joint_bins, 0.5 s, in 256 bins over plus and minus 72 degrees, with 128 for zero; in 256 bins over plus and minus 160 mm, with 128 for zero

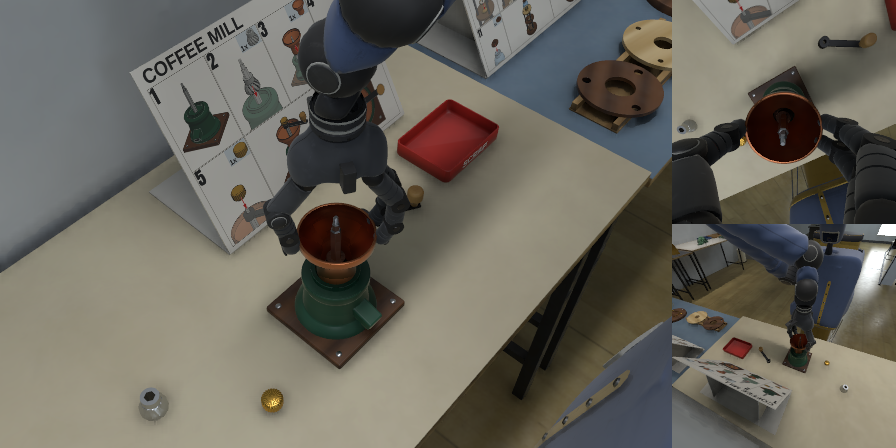R joints 133 20 -105 129 -64 31 -39, 502 28 175, 0 0 -100, -49 -87 0, 90, tips 0 -59 176, 15 54 178, -15 54 178. Torso joints 494. Camera 103 434 873, 45 -45 -77, -71 -70 0

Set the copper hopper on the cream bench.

128 128 128 128 128 128 128 127 128 128 128 128 128 128 128 128 128 128
